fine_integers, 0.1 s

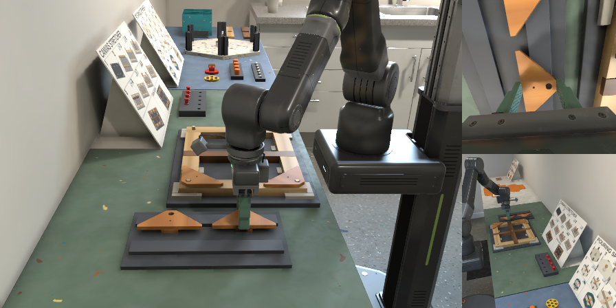R 412 406 882, 0 0 -100, 1 -100 0, 58. Base. Camera 468 1238 1396, -3 -91 -42, -100 3 2
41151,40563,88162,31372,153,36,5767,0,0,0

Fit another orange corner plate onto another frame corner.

41003,40533,89765,31413,158,-74,4770,1,15,1
